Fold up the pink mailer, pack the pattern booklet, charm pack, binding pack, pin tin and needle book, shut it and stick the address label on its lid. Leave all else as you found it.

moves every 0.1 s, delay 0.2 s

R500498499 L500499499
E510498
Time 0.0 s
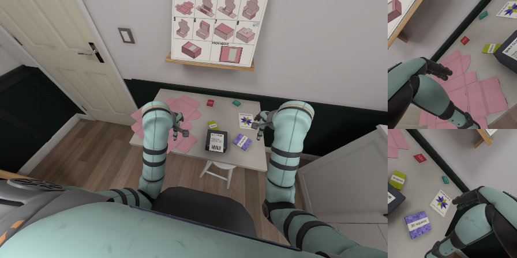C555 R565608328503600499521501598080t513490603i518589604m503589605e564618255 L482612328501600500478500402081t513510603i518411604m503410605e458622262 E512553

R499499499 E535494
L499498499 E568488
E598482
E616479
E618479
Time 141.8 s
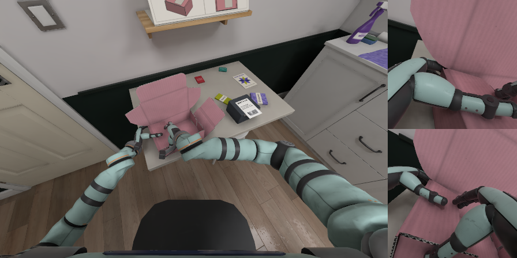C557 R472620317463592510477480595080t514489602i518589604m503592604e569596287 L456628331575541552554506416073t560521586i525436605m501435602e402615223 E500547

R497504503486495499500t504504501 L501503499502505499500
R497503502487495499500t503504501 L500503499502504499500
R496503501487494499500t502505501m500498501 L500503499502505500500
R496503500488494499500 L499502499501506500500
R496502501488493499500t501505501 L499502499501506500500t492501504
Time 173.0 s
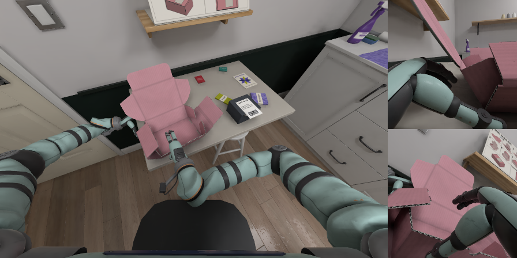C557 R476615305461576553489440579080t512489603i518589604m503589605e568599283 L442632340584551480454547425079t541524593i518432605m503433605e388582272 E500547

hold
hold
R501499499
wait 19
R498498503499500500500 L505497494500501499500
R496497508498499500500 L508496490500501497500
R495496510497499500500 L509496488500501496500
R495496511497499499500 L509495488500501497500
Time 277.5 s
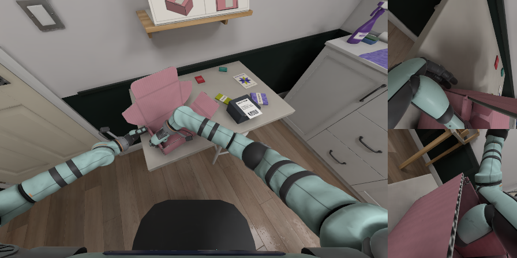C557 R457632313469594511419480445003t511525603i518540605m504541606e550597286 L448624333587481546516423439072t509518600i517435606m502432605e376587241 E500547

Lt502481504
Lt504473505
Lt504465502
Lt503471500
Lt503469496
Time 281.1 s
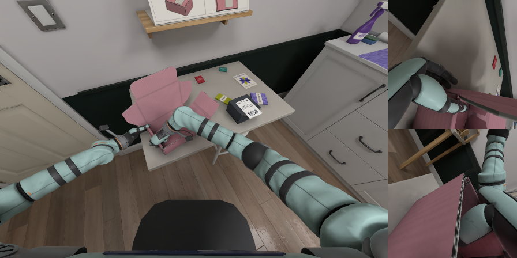C557 R457633313469594511419480445003t511525603i518539605m503541606e549597286 L448621334586481546515422439034t509479607i517435606m502432605e376587242 E500547

R501498499t501510497i499494497m501496498
Rt500499500i500501500m500501500
R500498499t500499500m498501500 Lt487467485
Rt500499499i500502500m500502499 Lt487468486
R500496500t500499499i500502500m499503499 Lt489469487
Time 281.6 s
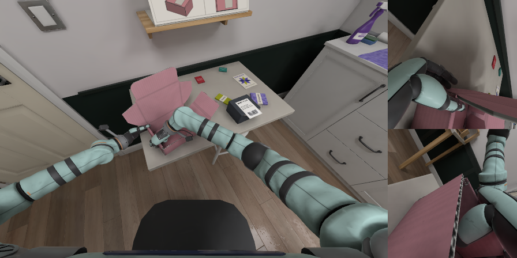C557 R457633313469594511419480445006t511523604i517540605m504542606e549597286 L448621334586480546515422439031t507477607i517435606m502432605e375587242 E500547

R500493500t501497500i500507501m500507500 Lt490470488
R501492500t502496501i500512501m500511500 Lt490471489
R501492501 Lt490472489
Rt501500501i500507500 Lt488473489
Rt501503501 Lt487473489
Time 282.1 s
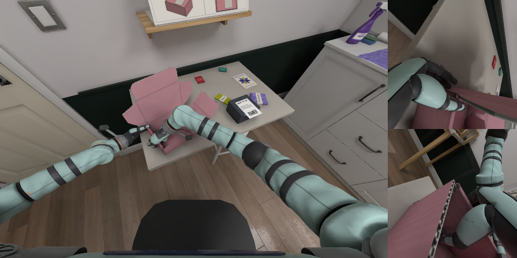C557 R457630313469594511419480444017t511518604i517547605m503549605e549596287 L448621334586481546515422439031t508476607i517435606m502432605e375587242 E500547

Rt501505500 Lt485474488
Rt500506500 Lt484473488
hold
Rt500504500 Lt485472487
Rt500504500 Lt486471487
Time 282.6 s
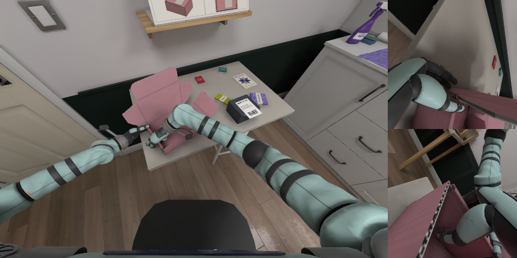C557 R457629313469594511419480445020t513521605i517554605m503555605e550596287 L448621334586481546515422439032t506478607i517435606m502432605e375587242 E500547

R499500500t500505499
Lt488469487
Rt500505499 Lt489468487
Rt500506499 Lt490467487
Lt491467486
R501499501t500504499i500503500m500503500 Lt490468487
R502499502
R502500502t501503499m500502500 Lt489469487
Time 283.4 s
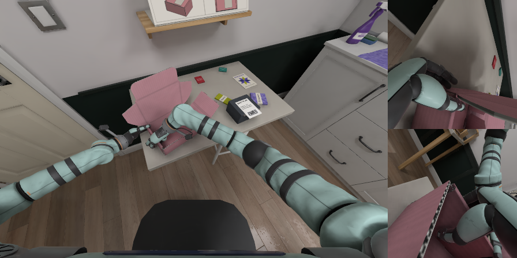C557 R457629314469594511419480445020t512522605i517554605m503555605e549596288 L448621334587481546515422439031t507476607i517435606m502432605e375587242 E500547

Lt489470487
R501499501t500501499 Lt488470488
Lt488471488
Rt500499500
Lt485501495
Rt500498501 Lt483517495
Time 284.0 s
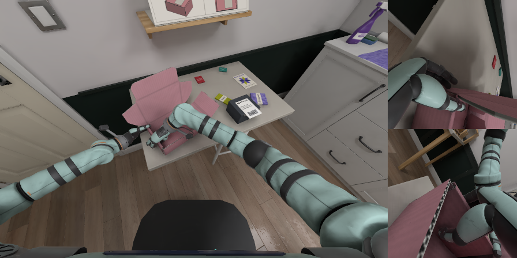C557 R458629314469594511419480445020t513524604i517557605m503557605e550596288 L448621334586481546515422439031t507477607i517435606m502431605e375587242 E500547

Lt480531491
Lt482526490
Rt500499500 Lt488522488
Lt493516490
Lt498510494
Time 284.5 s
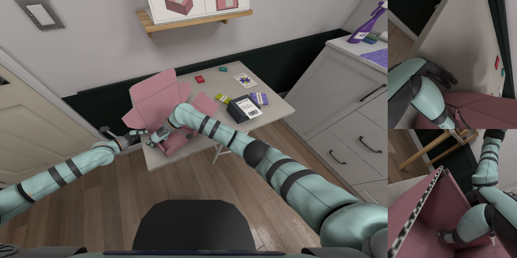C557 R458629313469594511419480445022t513522605i517557605m503557605e550595286 L448623333587482546516422439064t490509599i517435606m502432605e376587241 E500547

Lt500503498
Lt500496502
Lt500493504
hold
Lt501496502
hold
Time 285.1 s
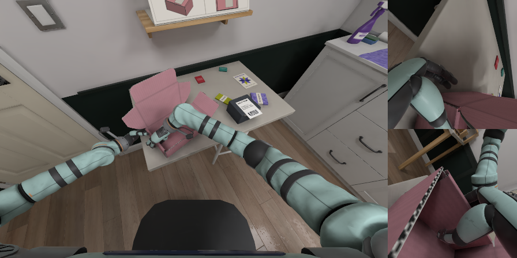C557 R458629313469594511419480445023t513522604i517557605m503557605e550595287 L448624333587481546516423439070t486515595i517435606m502432605e376587240 E500547

hold
hold
L502499499
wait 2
R501490499 L492497491
R501479499 L482495483
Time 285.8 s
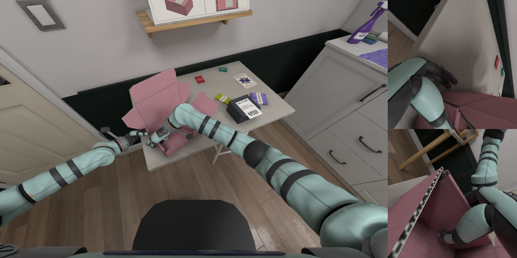C557 R458629313469594511419480445023t513522604i517557605m503557605e550596287 L448624333587481546516423439067t487513596i517435606m502432605e376588240 E500547

R501471498 L476495476e482464496
R501466499 L474495472e483460495
R505465500 L478494474501502504500e487464495
R511467501499501502500 L484494478502504508500
R520473504497502503500 L493495485502506512500
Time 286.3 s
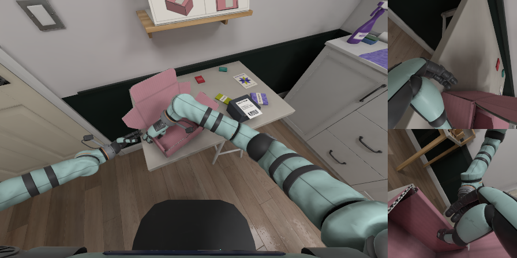C557 R458616314469594511419480445023t513522604i517557605m503557605e552591290 L436622322587482546517423439067t487513596i517435606m502432605e369574237 E500547

R527479506496503504500 L501495491503507515500
R529482507497503504500e523503498 L504495493503508516500
R529481507497503504500 L505494493503508516500
R529482507496504504500 L504494492504509516500
R529484506496504504500 L505494492504510515500
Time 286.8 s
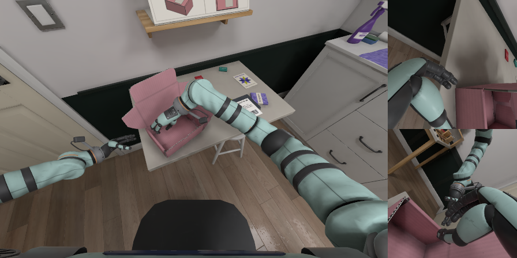C557 R470602317463593509418472450023t513522604i517557605m503557605e563588292 L434621315594504535528432433067t487513596i517435606m502432605e365562234 E500547

R531488504496503504500 L506494492504510515500
R533493501496503505500 L506495492505510515500
R535497498496504505500 L506495491505510515500
R536499495495505505500 L506494491505511514500
R535499494495504506500 L505494491505512514500
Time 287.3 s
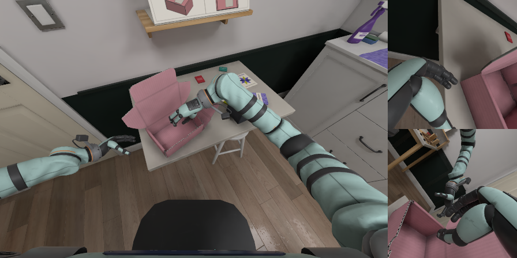C557 R487596319456590505417462458023t513521604i517557605m503557605e578589289 L436620311594530519533447422067t487513596i517435606m502432605e365558232 E500547

R534500495495504506500 L505494491505512513500
R534501494495504505500 L505494493505512513500
R534500494495504505500 L505494494505512513500
R534500494495505505500 L505494495505513512500
R533501494496505505500 L505493496504513512500
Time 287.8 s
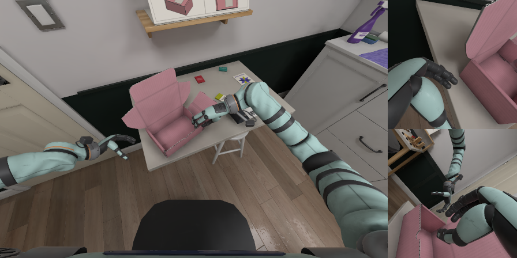C557 R506596316447585502419450470023t513521604i517557605m503557605e594594278 L438618306585553502525463410067t487513596i517435606m502432605e364550236 E500547

R533504497496504505500 L506493497504513512500
R532509500495503505500 L506493497505514512500
R530513503496503505500 L505493497505514512500
R528516506497504504500 L505494496505514511500
R527518507496504504500 L505494496505515510500
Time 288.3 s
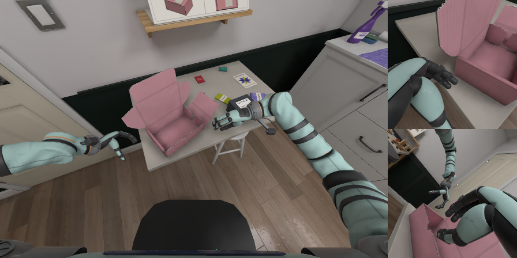C557 R524599315439579500422440481023t513521604i517557605m503557605e605596265 L439616304568572488508476403067t487513596i517435606m502432605e365544241 E500547

R527519507496503504500 L504494497505515510500
R527519507497503503500 L505494497505515510500
R526519507497504503500 L505494497504515510500
R525519507497504504500 L505494498504515510500
R523517507497503504500 L505494499505515509500
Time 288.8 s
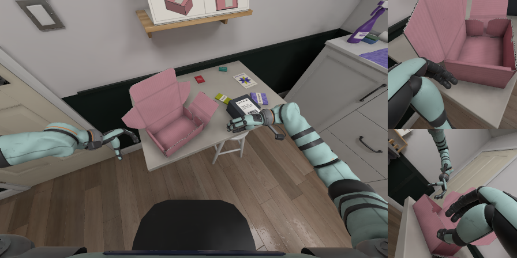C557 R539610320433574499426433491023t513521604i517557605m503557605e607599258 L441614302548585479484485402067t487513596i517435606m502432605e366542244 E500547

R514510504 L505494500505515509500
L506495501505515509500
L505495501505516508500
L505495501506516507500
L505495502507516505500
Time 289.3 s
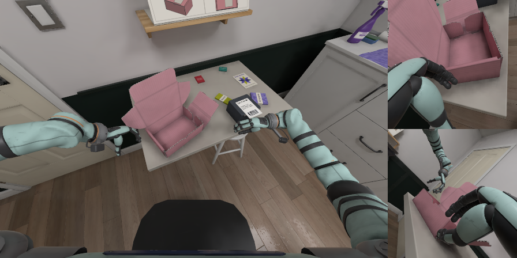C557 R547616322429571499429429496023t513521604i517557605m503557605e607600256 L442612303525594477458489410067t487513596i517435606m502432605e367544248 E500547

L505495502507516504500
L505495502508516503500
L505495502510516502500
L505494501510515501500
L505494501510515500500
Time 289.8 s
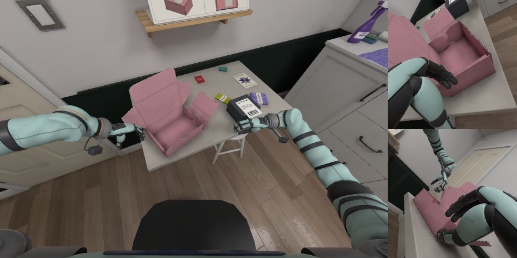C557 R547616322430571499429430496023t513521604i517557605m503557605e607599256 L444611305510598485433496426067t487513596i517435606m502432605e368546252 E500547

L505496504511515499500
L505499507512514499500
L505500508512514500500
L506500508512514500500
L506499507512513500500
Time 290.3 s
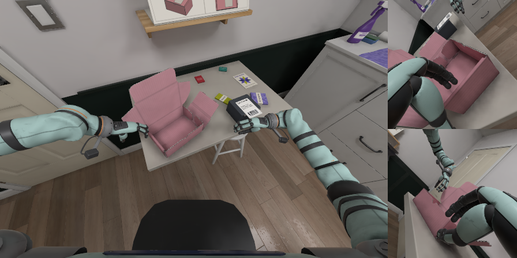C557 R547616322430571499429430496023t513521604i517557605m503557605e607599257 L447609308508600504414509449067t487513596i517435606m502432605e368547252 E500547

L506499507513513500500
L505499507514513500500
L505500507513513500500
L505500507513513500500
L504500506513512500500
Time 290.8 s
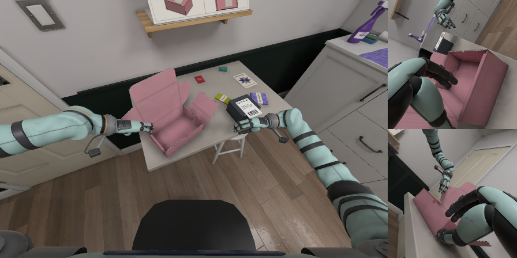C557 R547616322430571499429430496023t513521604i517557605m503557605e607599257 L450610314512596526405518476067t487513596i517435606m502432605e368552253 E500547

L503500503509507500500
hold
hold
L500498499
hold
hold
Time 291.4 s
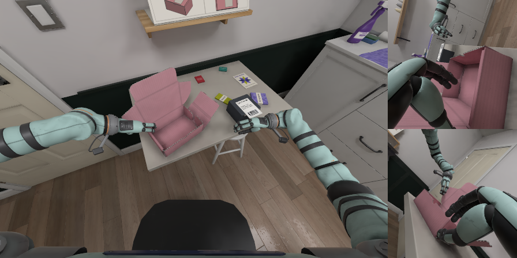C557 R547616322430571499429430496023t513521604i517557605m503557605e607599257 L452610317517591538402521493067t488513596i517435606m502432605e369555254 E500547

L499499499
R500498499
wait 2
R500498499 L500498499
R500493500e494498501 L500492499e501498500
R500484501e490491500 L500483499e502494497
R500477499501500500500e491482500 L500477498e502490495
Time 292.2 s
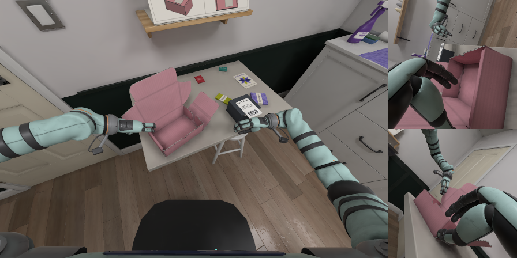C557 R547616322430571499429430496023t513521604i517557605m503557605e607599257 L452610317517591538402521493067t488513596i517435606m502432605e369555254 E500547

R500474498e493479500 L500474497e503488496
R500475499e493480500 L500475498e503488497
R500479500e493480501 L501479500e503490498
R500482500e493480500 L501482501e504491498
R500487499e492481500 L500486500e504493497
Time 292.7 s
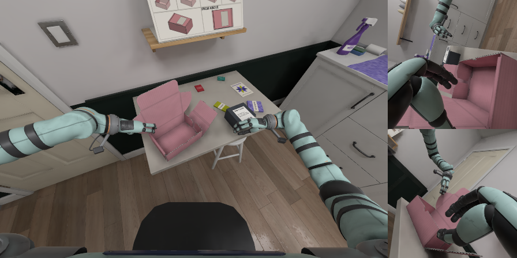C554 R547615329430571500429430495023t513521604i517557605m503557605e603602262 L452609323517591538402521493067t488513596i517435606m502432605e369560257 E500547

R500494499499500500500e492487500 Le504498497
hold
hold
hold
hold
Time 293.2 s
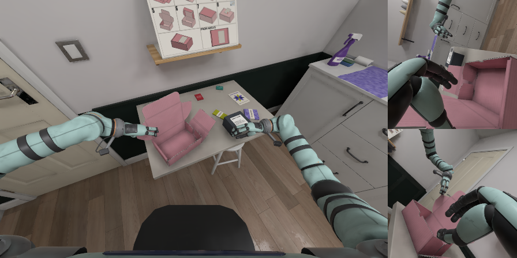C552 R547620333429571499429429496023t513521604i517557605m503557605e599604267 L452614327517591538402521493067t488513596i517435606m502432605e371567260 E500547

hold
B501496505
B504488515
B509477528
B513468540
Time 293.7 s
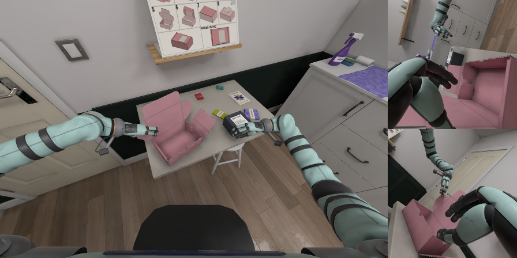C552 R547619333430571499429430496023t513521604i517557605m503557605e600604266 L452613327517591538403521493067t488513596i517435606m502432605e371566259 E500547

B516460550
B519453559
B521447567
B523444572
B524442573
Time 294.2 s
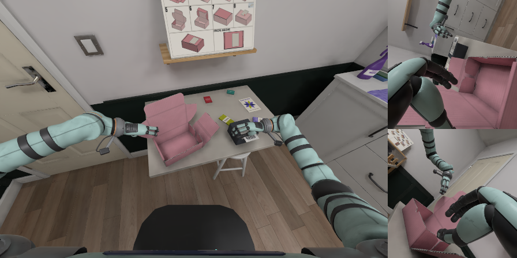C552 R548620333430571499429430496023t513521604i517557605m503557605e602604270 L452613328517591538402521493067t488513596i517435606m502432605e373566258 E500547

B524441573
B524443572
B523447568
B520452561
B516458552
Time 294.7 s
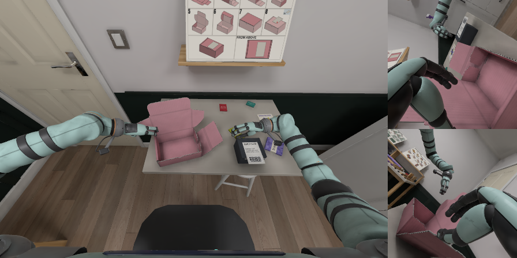C552 R547620333429571499429429496023t513521604i517557605m503557605e599604267 L451613328516591538402521493067t488513596i517435606m502432605e370566260 E500547

B513466542
B509476531
B505486518
hold
hold
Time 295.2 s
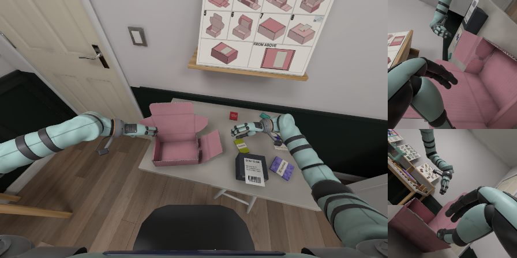C552 R546620333429571499429429496023t513521604i517557605m503557605e598604266 L451613327516591538402520493067t488513596i517435606m502432605e369566258 E500547

hold
hold
hold
R501510499499500500500t500499500i500501500m500501500 L502518502500502500500t506498503i500501499m501502500
R500519498497499499500t500493500i500507500m500507500 L501538504500504500500t525486508m501504500
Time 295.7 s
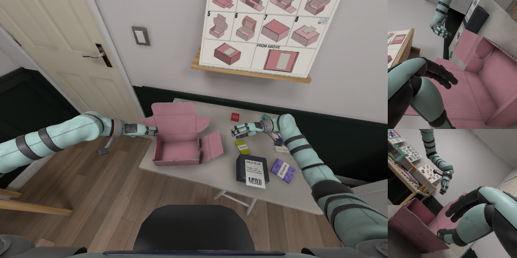C552 R547619333430571499429430496023t513521604i517557605m503557605e600604266 L452613327517591538403521493067t488513596i517435606m502432605e371566259 E500547

R499522497497499498500t500488500i500512500m500512500 L500542503500503500500t524481508
R498523497497499498500t500484500i500516500m500516500 L499538501500502500500t517483505
R499524497497499498500t500486500i500513500m500513500 L500535499t506487501
R500522497497499498500 L501532498501500501500t502490500
R500513498 L501529498t501498500i500503500m500502500
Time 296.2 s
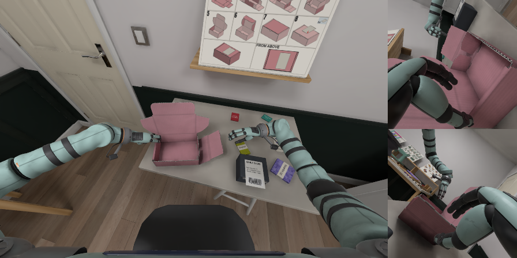C552 R547630332431572495428431499045t512511605i517569606m503568605e597605267 L452631329519591536402521497048t511496605i517436605m503435606e375579259 E500547

L501527498t501487498i500511498m500506498
L500527499t500497500i501500500m501500500
L500524499m500498500
L500514499i500494501
hold
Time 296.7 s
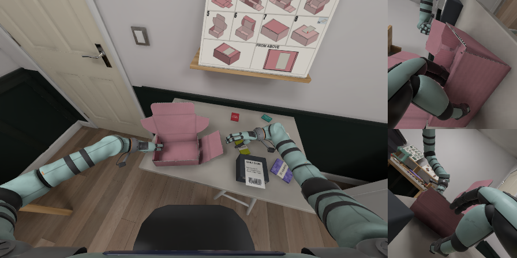C552 R547636332432573492427432500061t512502605i518576606m503576605e594606269 L452648328519591537402521498030t513483604i518442604m503439604e380590257 E500547

hold
hold
Lt500494500i500505500m500505500
L500499500
Lt500494500i500505500m500505500
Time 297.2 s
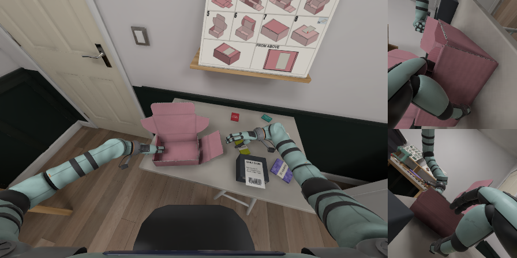C552 R547636332432573492427432500061t512502605i518576606m503576605e594606269 L452652328518591537402521497037t513486605i518436605m503436605e381592257 E500547

Lt500495500i500505500m500505500
Lt500495500i500505500m500505500
Lt500495500i500505500m500505500
L500501499t500495500i500505500m500505500
L499504499t500495500i500505500m500505500
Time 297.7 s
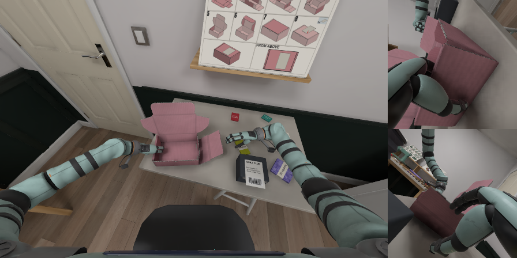C552 R547636332432573492427432500061t512502605i518576606m503576605e594606269 L452653329518591537402521497023t513478605i518443605m503443605e382592257 E500547

L500506499t500499500i500505500m500505500
L500506499i500506500m500505500
L500506499i500506500m500505500
L500508499i500506500m500501500
L500508499t500496499i500502499m500501499
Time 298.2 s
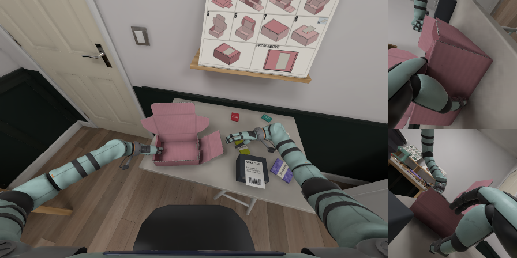C552 R547636332432573492427432500061t512502605i518576606m503576605e594606269 L452655329518591537402521497010t513474605i518451606m503451605e383594257 E500547

R500499500 L499509500t501492498i500503498m500501499
Lt501488497i500505497m500503499
Lt501488496i499506497
Lt501488496i499507497m501504498
hold
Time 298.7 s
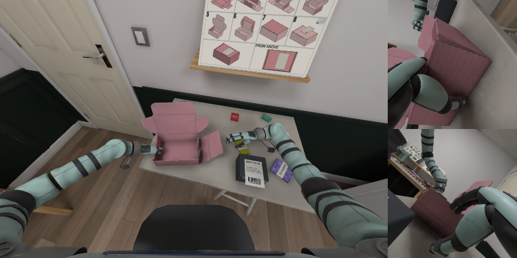C552 R547636332432573492427432500061t512502605i518576606m503576605e594606270 L452655330519591536402521497006t512472604i518455605m503453605e383594258 E500547

R497499500
R490500500 Lm500503499
R482501500
R479502500
R478501499
R478495498502501501500
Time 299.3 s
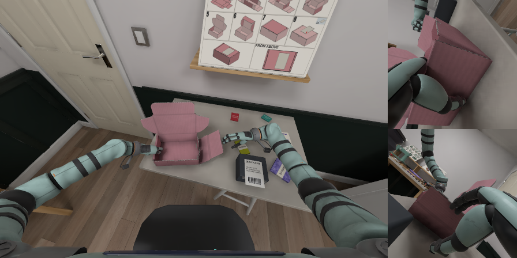C552 R541637332432573492427432500061t512502605i518576606m503576605e592607270 L452655329519592536402521497006t512472604i517455605m504453605e383594258 E500547

R478489498503503502500
R477487497503503502500
R477488497503503502500
R478490498502503502500
R478491498502502501500
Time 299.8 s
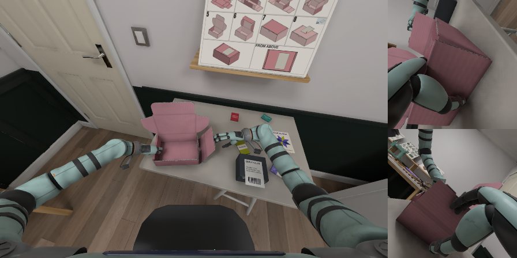C552 R529633331430572497428430499061t512502605i517576606m503576605e588611266 L452655330518592536402521497006t512472604i517455605m504453605e383594258 E500547

R478491497502501500500
R479492497501501500500
R487495499501501500500
R495497500
hold
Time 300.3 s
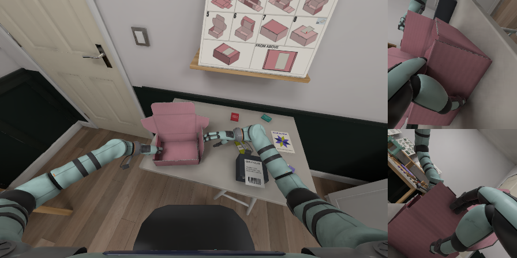C552 R518629330430571502429430499061t512502605i517576606m503576605e584614264 L452655329519592536402521497006t512472604i517455605m504453605e383594258 E500547

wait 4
R499500501i501501499
hold
hold
Ri500501500
hold
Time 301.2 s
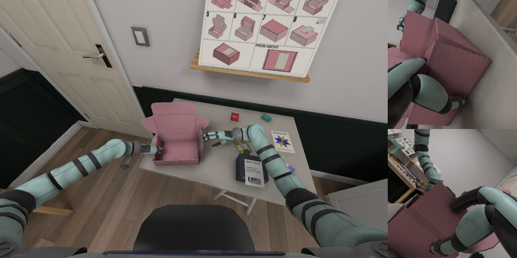C552 R517629330430571502429430499062t512502605i518576605m503576605e584615264 L452655329519592536402521497006t512472604i517455605m504453605e383594258 E500547

R493499500
R480500499500500499500
R473503499500500496500
R472507499500500493500
R476510499500501490500
R480512499500501488500i499500501
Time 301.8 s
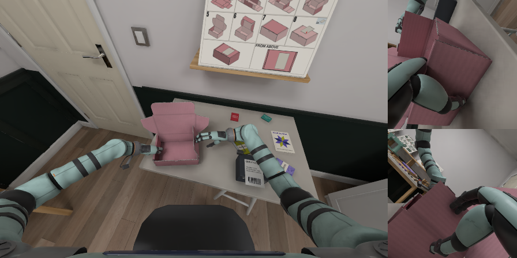C552 R509631330432574502426432499062t512502605i518577605m503576605e580615265 L452655330518592536402521497006t512472604i517455605m504453605e383594258 E500547

R485512500500500487500
R490508500500500486500i500499500
R493505500500500486500m500501500
R494505500500500486500m500501500
R495505501500500487500
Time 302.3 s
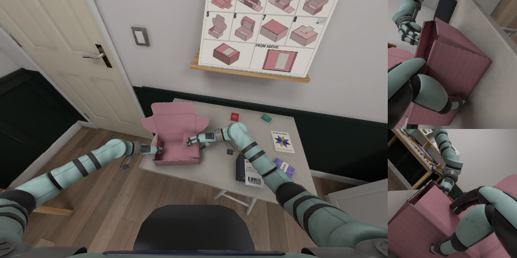C552 R500637329452588503412452500061t512502605i518576605m503576605e577614268 L452655329519592536402521497006t512472604i517455605m504453605e383594258 E500547

R496506500500500488500m500501500
R496506500500500488500
R497506500500500488500
R497506501500499488500
R496508501500499486500m501500501
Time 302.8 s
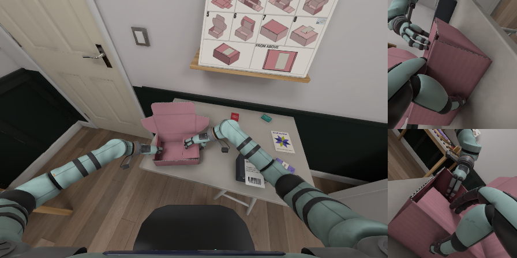C552 R498641329474596503403474500062t512502605i518576605m503577605e577611274 L452655330519592536402521497006t512472604i517455605m504453605e383594258 E500547

R497507500500500488500
R498503500m500499501
R499500500500500498500
Rm500498500
hold
